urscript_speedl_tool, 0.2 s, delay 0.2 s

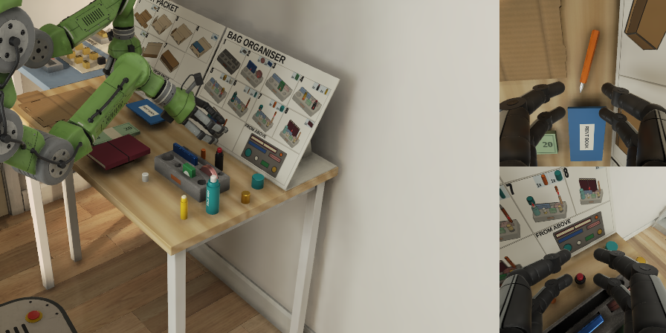R -38 754 1367, 77 62 13, 17 -1 -99, 27, tips 18 -22 146, 18 22 147, -18 22 146, -18 -22 146. L -319 806 1714, 0 100 3, 80 -2 60, 45, tips 18 30 146, 18 -30 146, -18 -31 147, -18 30 147. Base. Camera 878, 3 53 85, 100 -6 0

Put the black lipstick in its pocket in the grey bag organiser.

speedl(in_tool([0.001, -0.001, 0.004, 0.00, -0.04, -0.02]), a=5) # right
rq_move(199) # right
set_thumb([0.000, 0.000, 0.000]) # right
set_index([0.000, 0.000, 0.000]) # right
set_middle([0.000, 0.000, 0.000]) # right
set_ring([0.000, 0.000, 0.000]) # right
speedl(in_tool([0.000, 0.000, 0.000, 0.00, 0.00, 0.00]), a=5) # left
rq_move(165) # left
set_thumb([0.000, 0.000, 0.000]) # left
set_index([0.000, 0.000, 0.000]) # left
set_middle([0.000, 0.000, 0.000]) # left
set_ring([0.000, 0.000, 0.000]) # left
set_base([0.000, 0.000, 0.00])
